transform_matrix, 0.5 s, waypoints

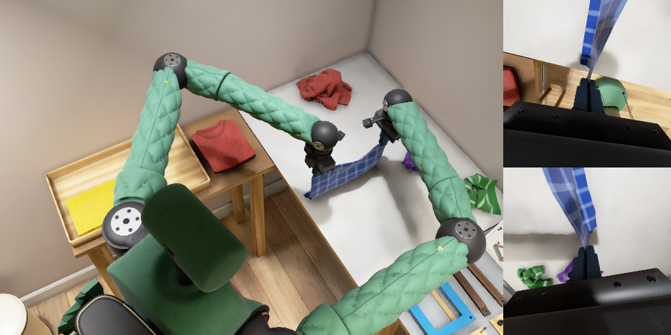R 933 23 174, 3 7 -100, 34 94 8, 3. L 683 114 175, 2 7 -100, -34 -94 -8, 3. Base. Camera -155 -438 1620, 40 41 -82, 68 -74 -4
right matrix: -0.941 0.338 0.027 0.933 0.340 0.938 0.071 0.023 -0.001 0.076 -0.997 0.174; gripper: 0.003
left matrix: 0.939 -0.343 0.021 0.683 -0.344 -0.936 0.074 0.114 -0.006 -0.077 -0.997 0.175; gripper: 0.003
base: 0.000 0.000 0.000

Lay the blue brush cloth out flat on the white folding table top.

right matrix: -0.941 0.297 0.163 0.886 0.339 0.819 0.464 -0.107 0.004 0.491 -0.871 0.062; gripper: 0.000
left matrix: 0.941 -0.297 0.164 0.637 -0.339 -0.822 0.457 -0.018 -0.002 -0.486 -0.874 0.063; gripper: 0.001
